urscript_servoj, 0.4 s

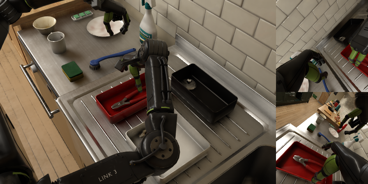R joints 84 8 -70 70 96 -71 -27, 513 100 1011, -1 4 -100, 8 100 4, 96, tips 15 -12 123, 24 105 124, 6 106 125, -10 40 66, -21 39 60. L joints 106 54 -84 93 83 -76 29, 557 262 1104, -1 0 -100, -98 20 1, 28, tips 16 -25 124, 24 -68 125, 6 -68 125, -10 -40 66, -21 -39 60. Torso joints 395. Camera 143 -501 1688, 38 57 -73, 83 -56 -2
servoj([1.4728, 0.1457, -1.2251, 1.2222, 1.6713, -1.2340, -0.4651]) # right
rq_move(0) # right
set_thumb([0.015, -0.012, 0.123]) # right
set_index([0.024, 0.105, 0.124]) # right
set_middle([0.006, 0.106, 0.125]) # right
set_ring([-0.010, 0.040, 0.066]) # right
set_little([-0.021, 0.039, 0.060]) # right
servoj([1.8456, 0.9402, -1.4715, 1.6219, 1.4483, -1.3228, 0.5072]) # left
rq_move(181) # left
set_thumb([0.016, -0.025, 0.124]) # left
set_index([0.024, -0.068, 0.125]) # left
set_middle([0.006, -0.068, 0.125]) # left
set_ring([-0.010, -0.040, 0.066]) # left
set_little([-0.021, -0.039, 0.060]) # left
set_torso([0.395])

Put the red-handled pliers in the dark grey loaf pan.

servoj([1.4636, 0.1527, -1.2275, 1.2372, 1.6647, -1.2269, -0.4601]) # right
rq_move(34) # right
set_thumb([0.015, 0.000, 0.124]) # right
set_index([0.024, 0.090, 0.125]) # right
set_middle([0.006, 0.094, 0.125]) # right
set_ring([-0.010, 0.040, 0.067]) # right
set_little([-0.022, 0.039, 0.060]) # right
set_thumb([0.015, -0.025, 0.124]) # left
set_middle([0.006, -0.068, 0.126]) # left
